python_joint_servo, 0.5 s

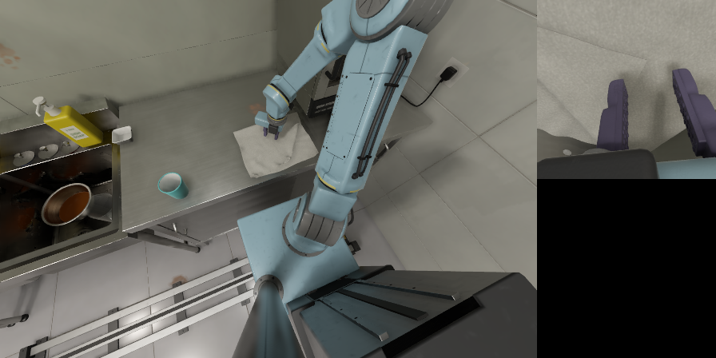R joints 41 28 43 132 -45 35 -117, 427 -29 48, 2 3 -100, 67 74 4, 34. Torso joints 491. Camera -2 162 607, 42 -16 -90, -36 -93 0
arm.servo_j([0.709, 0.492, 0.758, 2.303, -0.777, 0.617, -2.038])
arm.gripper.move(0.034)
torso.move(0.491)

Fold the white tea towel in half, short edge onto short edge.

arm.servo_j([0.658, 0.530, 0.688, 2.320, -0.834, 0.547, -1.968])
